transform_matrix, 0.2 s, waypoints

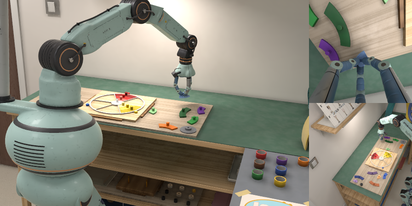R 553 -309 73, 0 0 -100, 75 66 0, 7, tips 0 -11 146, 11 7 146, -10 5 146. Base. Camera -1238 -747 734, 89 29 -36, 32 -95 2
matrix: -0.656 0.755 0.005 0.553 0.755 0.656 0.001 -0.309 -0.003 0.004 -1.000 0.073; gripper: 0.007; thumb: 0.000 -0.011 0.146; index: 0.011 0.007 0.146; middle: -0.010 0.005 0.146
base: 0.000 0.000 0.000

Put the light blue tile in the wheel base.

matrix: -0.449 0.894 0.001 0.531 0.894 0.449 0.001 -0.261 0.001 0.001 -1.000 0.080; gripper: 0.000; thumb: 0.000 -0.001 0.140; index: -0.002 -0.001 0.138; middle: 0.003 -0.002 0.138
